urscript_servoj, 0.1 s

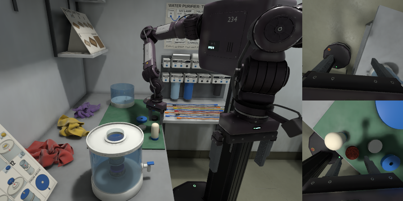R joints 67 73 -122 123 -43 -32 -76, 235 -284 845, 0 0 -100, 40 -92 0, 65. L joints 124 66 -135 123 -72 4 -148, 383 299 1048, 0 0 -100, 94 -33 0, 110. Torso joints 856. Base. Camera 726 469 1322, -48 -80 -36, -86 50 3
servoj([1.1653, 1.2767, -2.1366, 2.1385, -0.7464, -0.5617, -1.3301]) # right
rq_move(104) # right
servoj([2.1635, 1.1558, -2.3559, 2.1426, -1.2520, 0.0719, -2.5751]) # left
rq_move(0) # left
set_torso([0.856])
set_base([0.000, 0.000, 0.0000])

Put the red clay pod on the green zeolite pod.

servoj([1.1381, 1.2607, -2.1414, 2.1106, -0.7012, -0.5651, -1.3550]) # right
servoj([2.1650, 1.1571, -2.3561, 2.1446, -1.2531, 0.0716, -2.5744]) # left
